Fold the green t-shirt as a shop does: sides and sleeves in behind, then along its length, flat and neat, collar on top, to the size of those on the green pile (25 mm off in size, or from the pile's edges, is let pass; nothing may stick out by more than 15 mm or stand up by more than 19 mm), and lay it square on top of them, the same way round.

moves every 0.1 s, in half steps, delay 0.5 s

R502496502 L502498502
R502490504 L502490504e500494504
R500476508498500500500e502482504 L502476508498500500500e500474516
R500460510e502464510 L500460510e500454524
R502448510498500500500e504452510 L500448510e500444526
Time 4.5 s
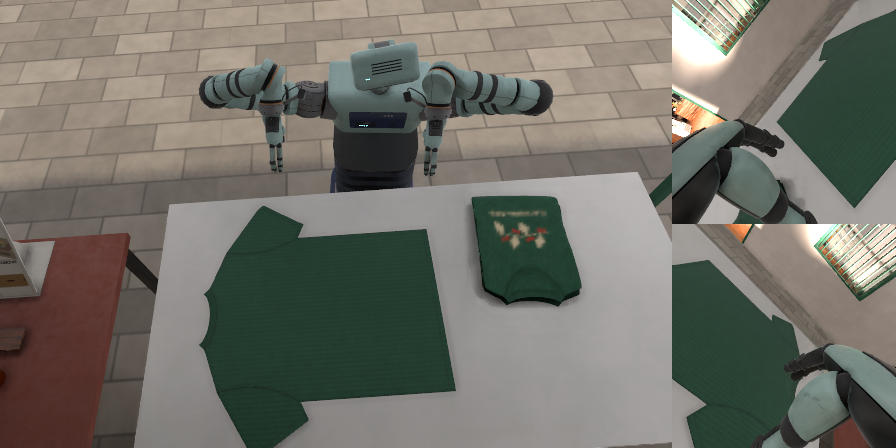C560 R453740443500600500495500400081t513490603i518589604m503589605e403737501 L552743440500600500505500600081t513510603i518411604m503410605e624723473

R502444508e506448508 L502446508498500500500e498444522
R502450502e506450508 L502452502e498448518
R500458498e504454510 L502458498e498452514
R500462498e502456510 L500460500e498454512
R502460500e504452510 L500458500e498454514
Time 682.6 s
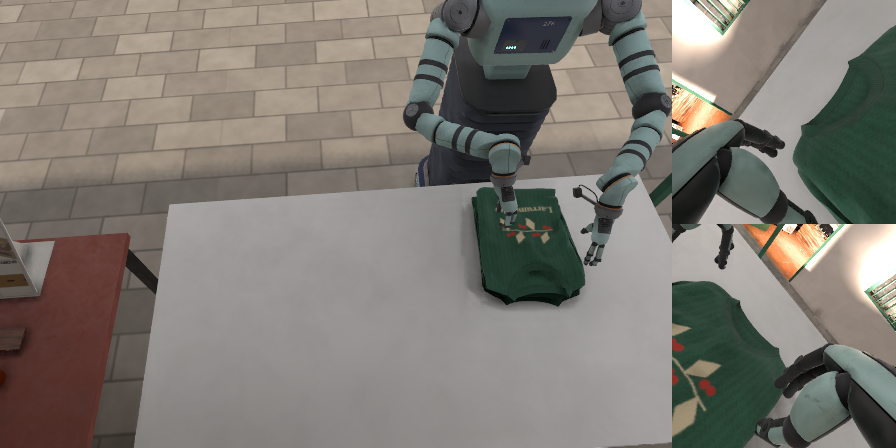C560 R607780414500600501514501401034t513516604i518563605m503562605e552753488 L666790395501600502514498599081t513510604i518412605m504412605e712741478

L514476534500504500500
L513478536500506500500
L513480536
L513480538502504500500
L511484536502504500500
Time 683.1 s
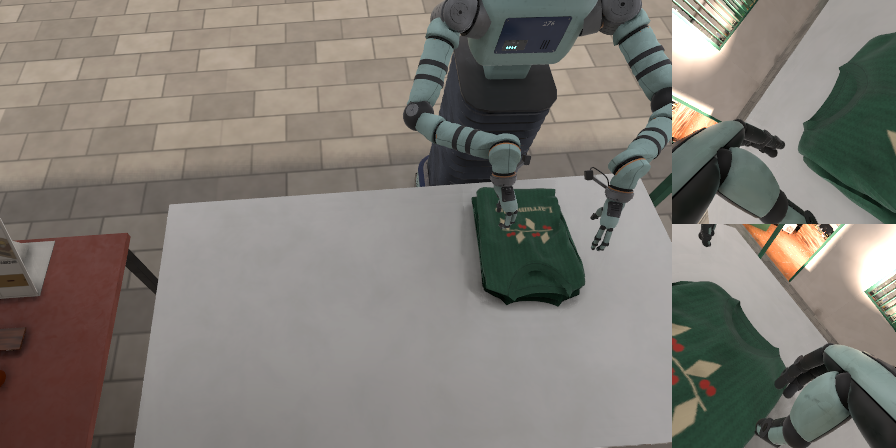C560 R607780414500600501514501401034t513516604i518563605m503562605e552753488 L670783403500600499522501597081t513510604i518412605m504412605e726740481

L504490522
hold
hold
hold
L500504502494510504500t500498501i500504501m500503500
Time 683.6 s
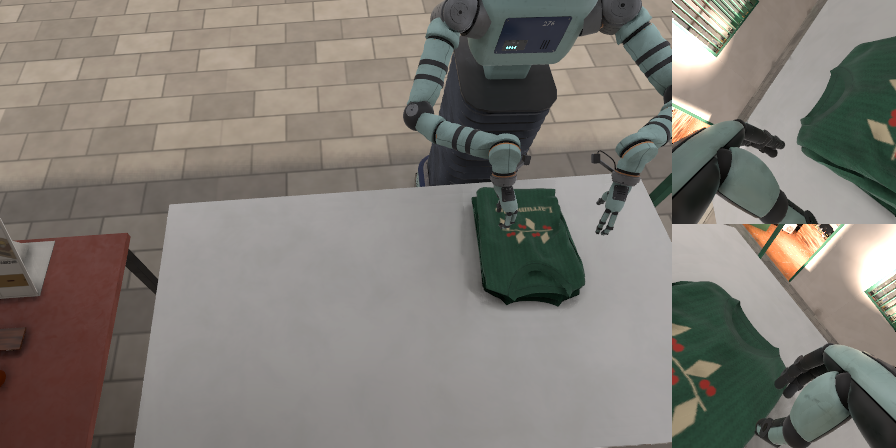C560 R607780414500600501514501401034t513516604i518563605m503562605e552753488 L674778412500600499526501596081t513510604i518412605m504412605e735738486

L500510502488520508500t500492501i500509501m500509500
L500512502486522508500t500489501i500511500m500512500
L500514502486522508500t500489500i500507499m500512500
L498516502486524508500t500491500m500512500
L496516502486524508500t500494499i500505499m500512500
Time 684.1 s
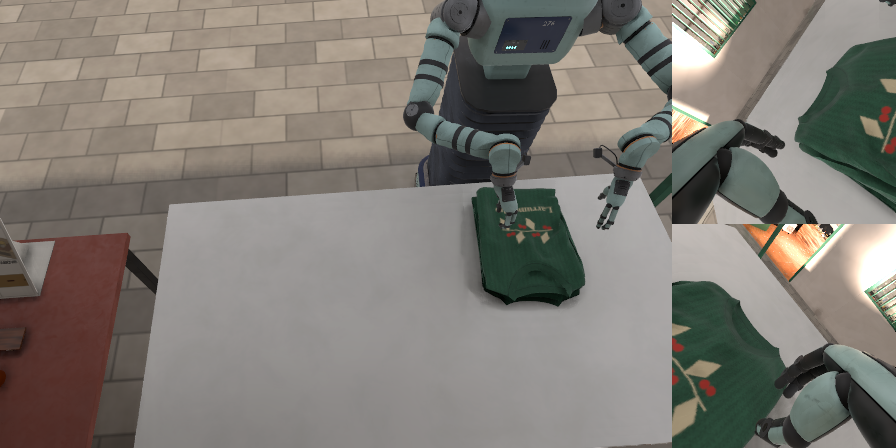C560 R607780414500600501514501401034t513516604i518563605m503562605e552753488 L675777415500600500527500596081t513510604i518412605m504412605e737738487

L496514500484522508500t500497498i500510500m500512500
L494514502486522510500t500492499i500512500m500512500
L494516502486522510500t500489500i500511500m500505500
L496516500486522508500t499488500i500505500m500504500
L494516500486524508500t500494500i500503500m500501500
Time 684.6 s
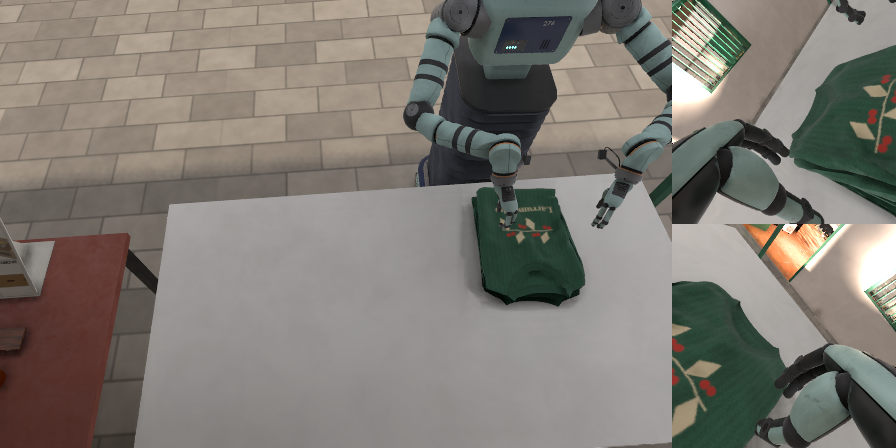C560 R607780414500600501514501401034t513516604i518563605m503562605e552753488 L675781414492599489546514588059t513497606i518425606m504426605e741743492

L494516500486524508500t500496499i500505499m500504499
L494516500488522510500t500499500i500503500m500501500
L492516500490522512500t500498500i500503500m500501500
L490514498490522514500t501488498i500507498m500504499
L488516498490522514500t500499500i500501500m499500500
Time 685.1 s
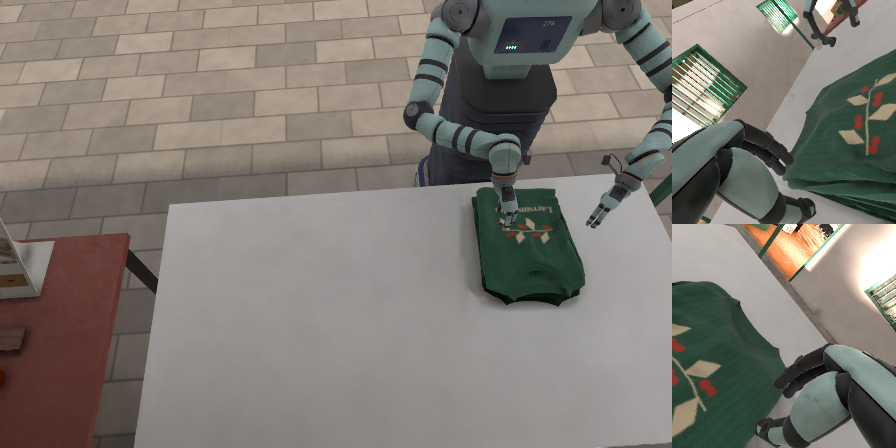C560 R607780414500600501514501401034t513516604i518563605m503562605e552753488 L673786414480596479561529573034t513486605i518438606m504439605e743747496

L486516498490522514500t499500500i500498500m500499500
L484516498490524514500t499504501
L482520498488524512500
L480522498490522512500
L478528496492520512500
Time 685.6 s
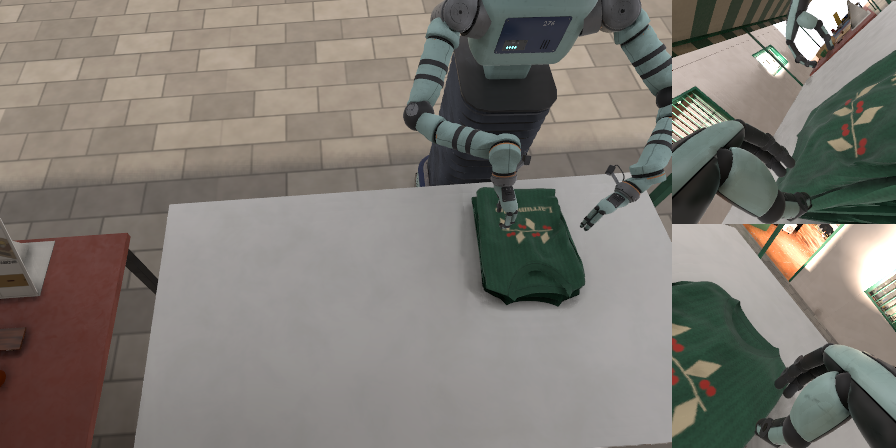C560 R607780414499600501514501401034t513516604i518563605m503562605e552753488 L671791413465590475571543555025t513480604i518443605m504442605e740753498

L478530496494516510500
L484518500496508506500
hold
hold
hold
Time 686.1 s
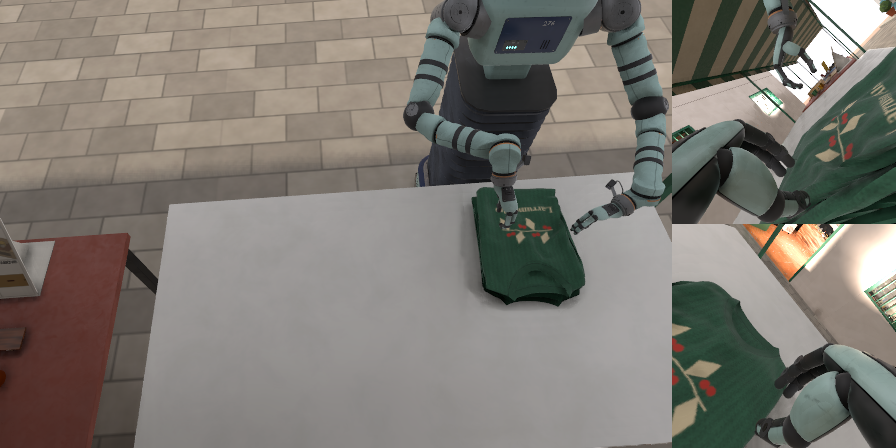C560 R607780414499600501514501401034t513516604i518563605m503562605e552753488 L666797412448582477575557534026t513480604i518441605m504441605e727763496

hold
L500498502
L498502502
L498506502
L498506502
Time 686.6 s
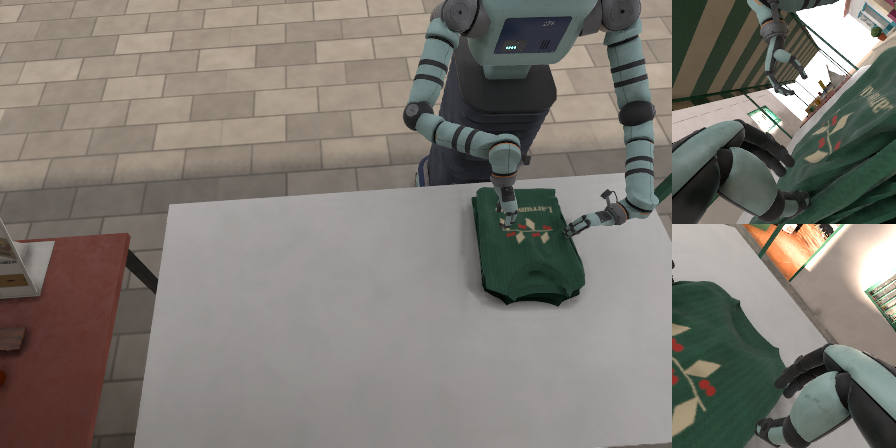C560 R607780414500600501514501401034t513516604i518563605m503562605e552753488 L662802411442579479574562527026t513480604i518441605m504441605e719765493

L498506502500500498500
L494506502
L492502502
L490498502
L488498502
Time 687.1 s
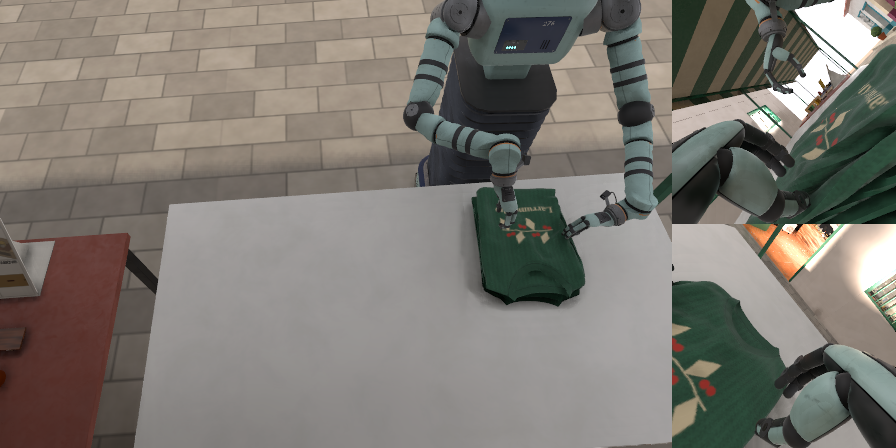C560 R607780414500600501514501401034t513516604i518563605m503562605e552753488 L662803411442579479574562527026t513480604i518441605m504441605e718765493

L488496502
L488496500
L488496500
L488496502
L490496502t501500500
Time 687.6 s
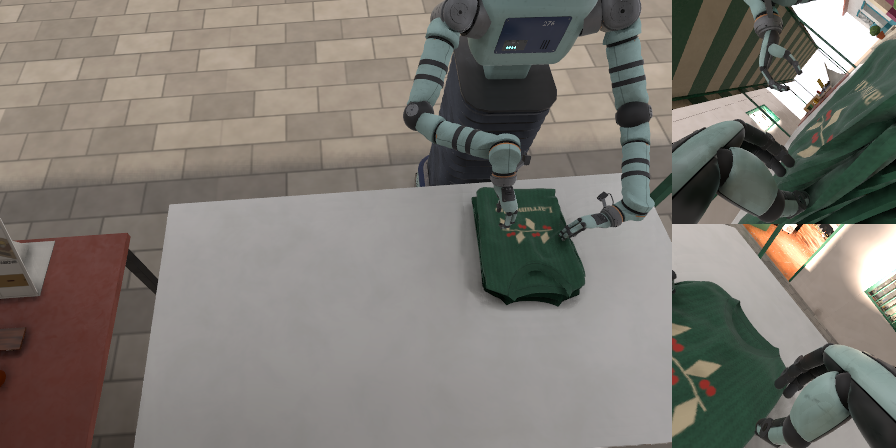C560 R607780414500600501514501401034t513516604i518563605m503562605e552753488 L661805411443579479574561527026t512480604i518441605m504441605e716765493

L492496502
hold
hold
L502496504t500499500m500501500
L502494504t500495500i500504500m500505500
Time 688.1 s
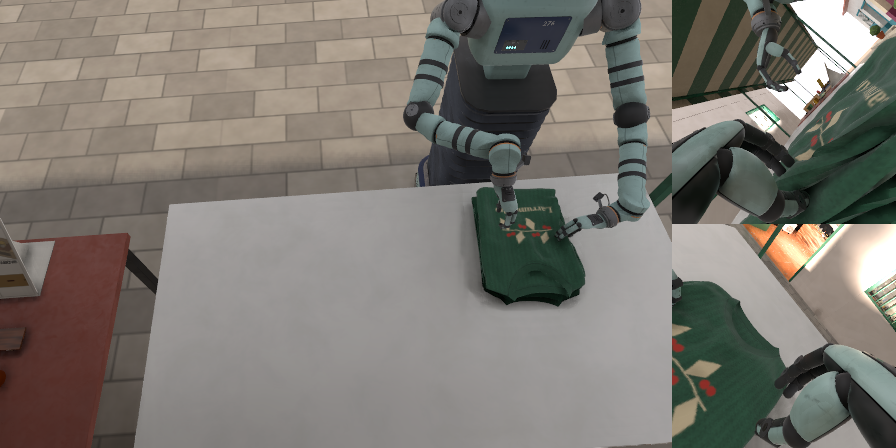C560 R607780414500600501514501401034t513516604i518563605m503562605e552753488 L658805410443579479574561527026t512480604i518441605m504441605e714765492

L502494502
L502494502i500504500m500505500
L502494504t500496500i500504500m500505500
L502494504t500496500i500504500m500505500
Li500504500m500505500
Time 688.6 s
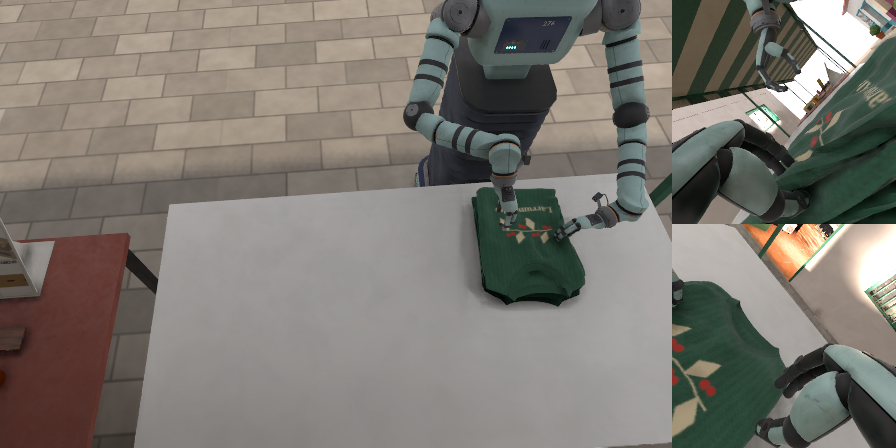C560 R607780414500600501514501401034t513516604i518563605m503562605e552753488 L657805410443579479574561527026t513480604i518441605m504442605e714765492

L502494504t500496500i500505500m500505500
Lt500496500i500505500m500505500
Lt500496500i500505500m500505500
Lt500495500i500505500m500505500
Lt499495500i500505500m500506500
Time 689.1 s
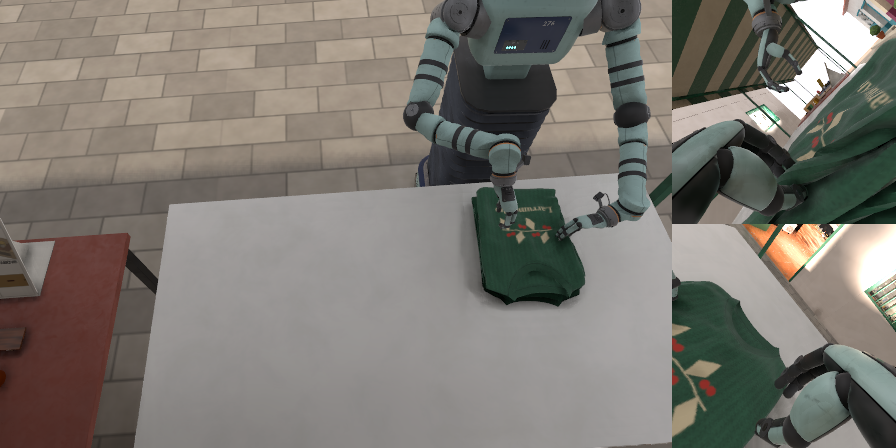C560 R607780414500600501514501401034t513516604i518563605m503562605e552753488 L658804410443579479574561527012t513473604i518447605m504449605e715765492

Lt500494500i500506500m500507499
Lt500493500i500507499m500507499
Lt500497499i500507498
Lt500490497i499506498m500505497
Lt501482495i499510497m501508496
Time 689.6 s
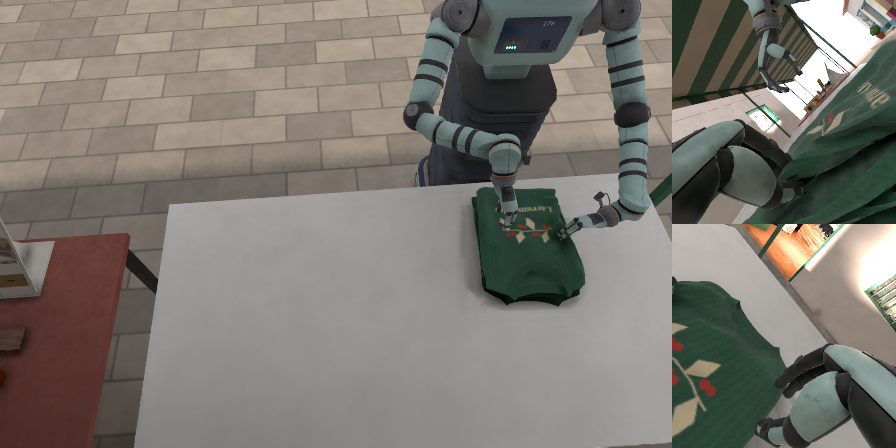C560 R607780414500600501514501401034t513516604i518563605m503562605e552753488 L658804410443579479574561527003t513470605i518453606m504455606e715765492

Lt502475492i498512495m501510495
Lt502474491
Li498514494
hold
hold
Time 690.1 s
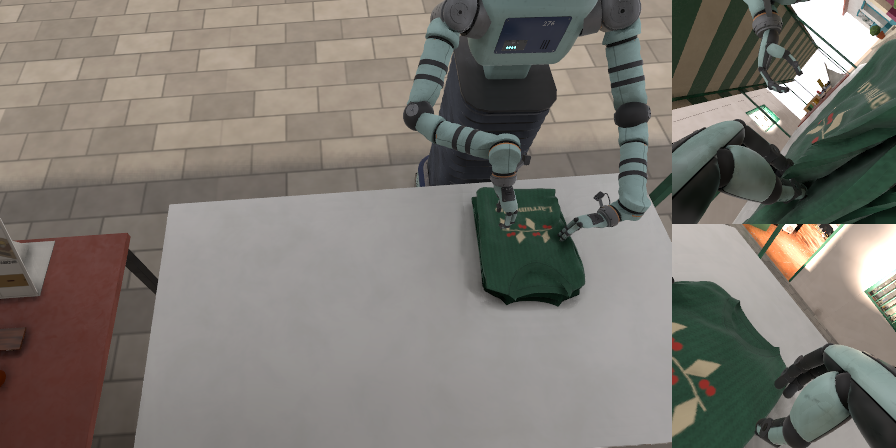C560 R607780414500600501514501401034t513516604i518563605m503562605e552753488 L658804410443579479574561527001t513472606i518458605m503458607e715765492

hold
hold
L502496502
L506496502
L508496504
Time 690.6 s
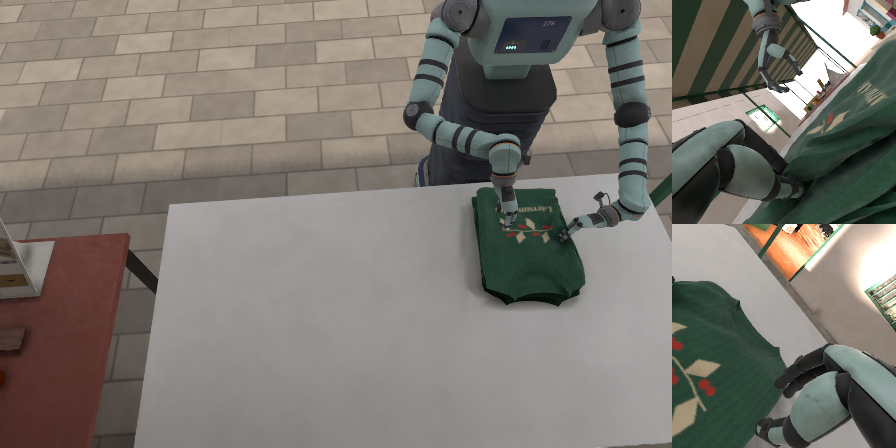C560 R607780414500600501514501401034t513516604i518563605m503562605e552753488 L658804410443579479574561527000t511470606i514456606m501458607e715765492

L508496504
L510496504
L510496504
L508496504
L508496504
L510496504
L508496504
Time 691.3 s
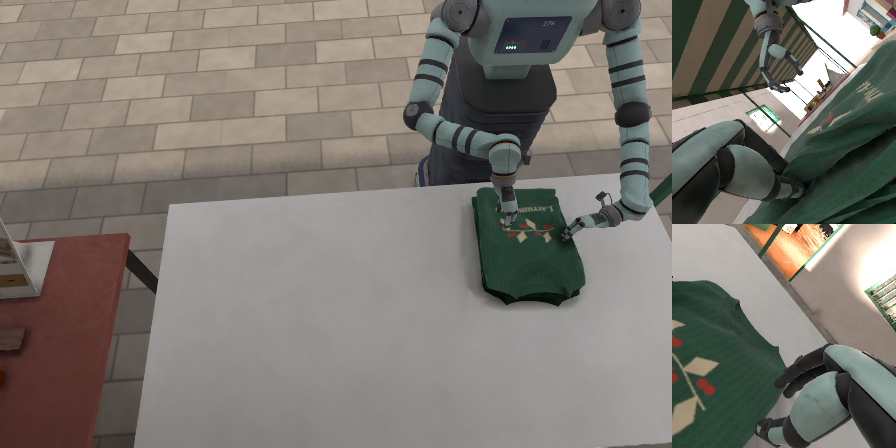C560 R607780414500600501514501401034t513516604i518563605m503562605e552753488 L660804410443579479574561527000t511470606i514456606m501458607e716765492

L508496504
L508496504
hold
hold
hold
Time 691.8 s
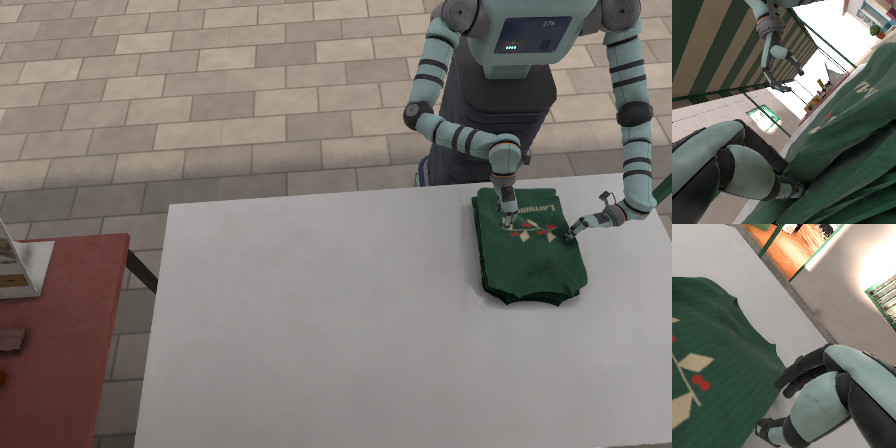C560 R607780414500600501514501401034t513516604i518563605m503562605e552753488 L662804411443579479574561527000t511470606i514456606m501458607e717765493

L498494502
L494490502500498502500t503480493i503511496m502506496
L492490502t502495497i503500499m501495498
L494490502t501508498i503490499m502486498
L498490502t500512498i500484499m501486499
L502492504t500514499i500483499m502484499
L508496504t500508500i500490500m501492500
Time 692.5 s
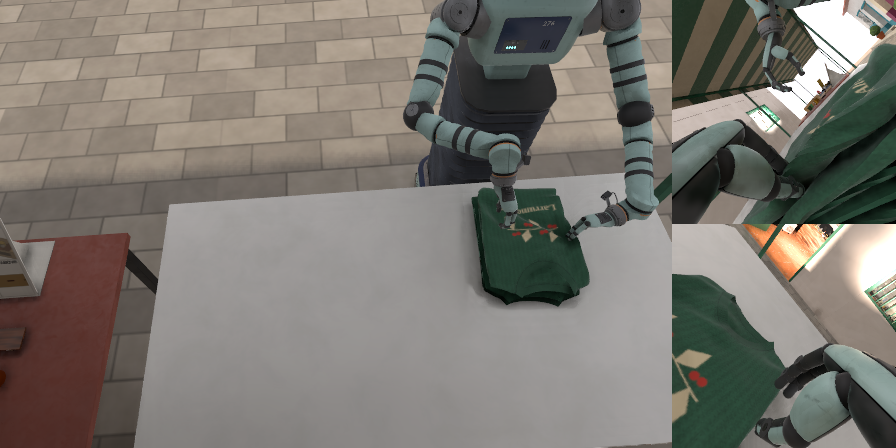C560 R607780414500600501514501401034t513516604i518563605m503562605e552753488 L663804411443579479574561527000t511470606i514456606m501458607e718765493

L514496506t500503500i500497500m500497499
L520496506
L524496506t500499500m500501500e514492498
L526494508
L526492508
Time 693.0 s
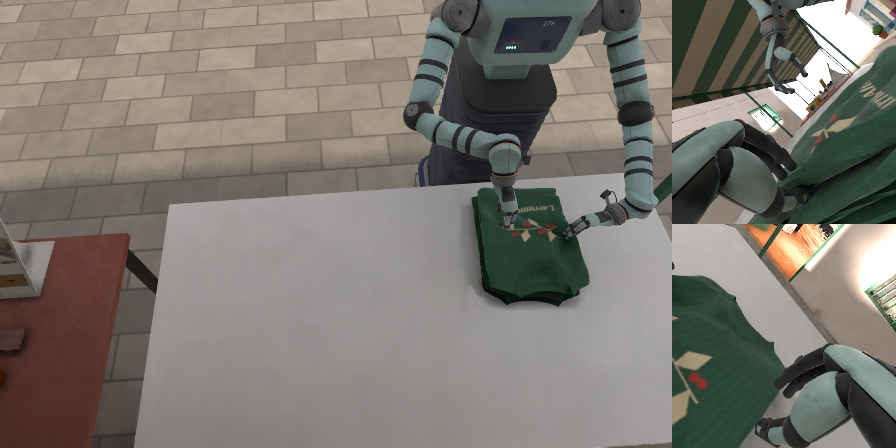C560 R607780414500600501514501401034t513516604i518563605m503562605e552753488 L662802411442579478574562528023t512479604i518443605m503443606e718765494

L524486508
L522480508502500498500
L518474506504490492500
L512468506506478486500
L506462508508472482500
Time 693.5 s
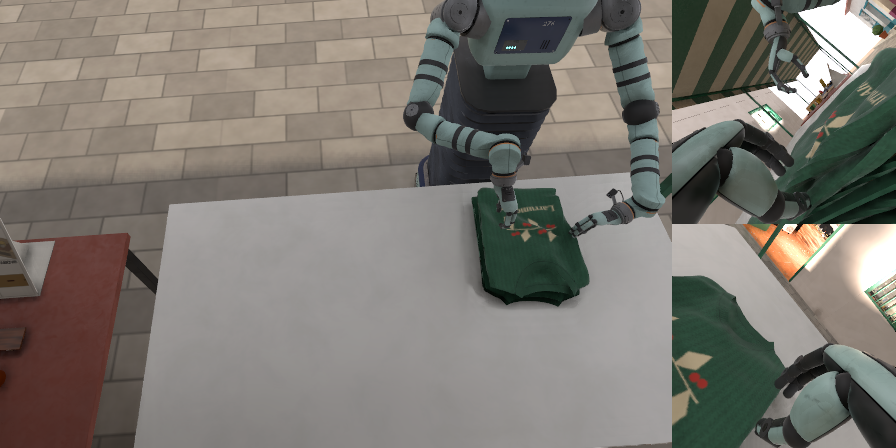C560 R607780414500600501514501401034t513516604i518563605m503562605e552753488 L668802411442579478574562528029t512481604i518440605m504440605e722764495

L504462510510470482500
L500462508512470484500
R498498502 L498460506514470484500
L496462506514470484500
L496464508514470484500
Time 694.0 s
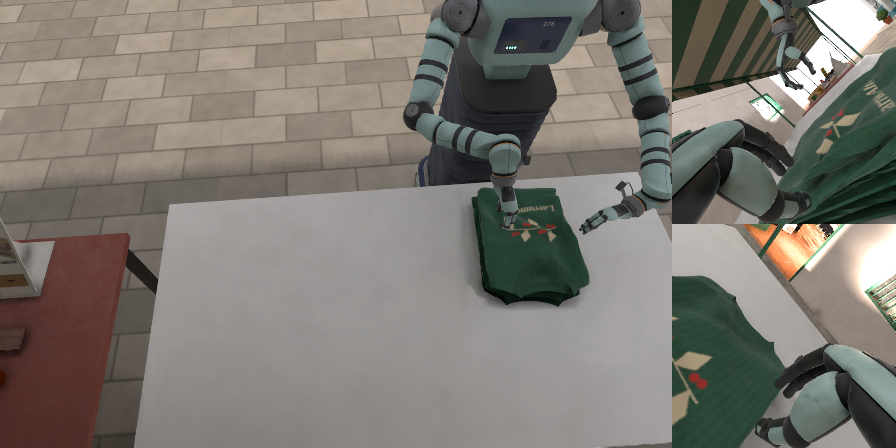C560 R607780414500600501514501401034t513516604i518563605m503562605e552753488 L674797412449583476575556536028t513481604i518440605m504440605e731763499

L496464506516470486500
L498466504518468486500
L496470502518468488500
L496472502518468488500
L498476502518468490500
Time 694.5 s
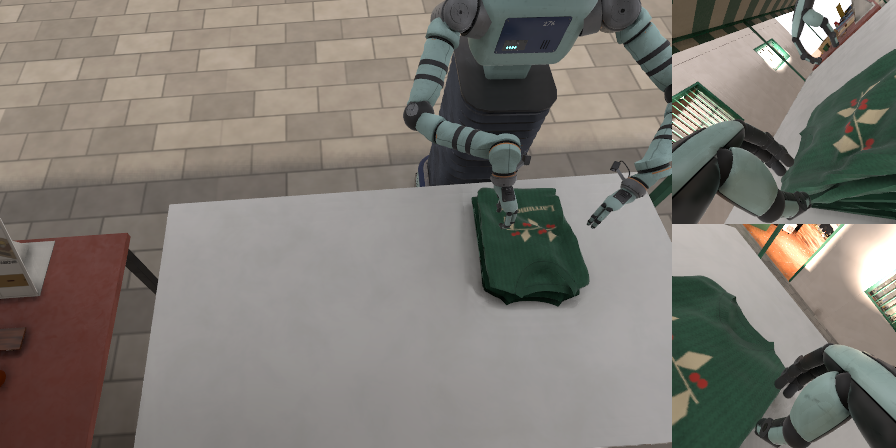C560 R607780414499600501514501401034t513516604i518563605m503562605e552753488 L675788414471592474569538562028t513481604i518440605m504440605e746745498

L498478502518470490500
L496484500520470492500
L496488500520472492500
L498492502512482494500
hold
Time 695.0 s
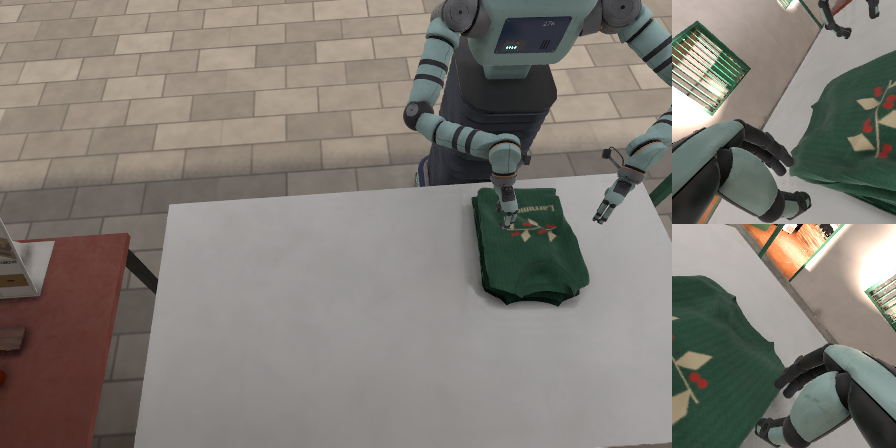C560 R607780414499600501514501401034t513516604i518563605m503562605e552753488 L675780415490598484551519584028t513481604i518440605m504440605e744737493

L500496502500500500500
hold
hold
R500504494500502498500t500497500i500502500m500503500 L490506494500496500500t500503500i500497500m500497500
R502514486500504498500t500492500i500508500m500508500 L482514484500490500500t500509500i500492500m500491500
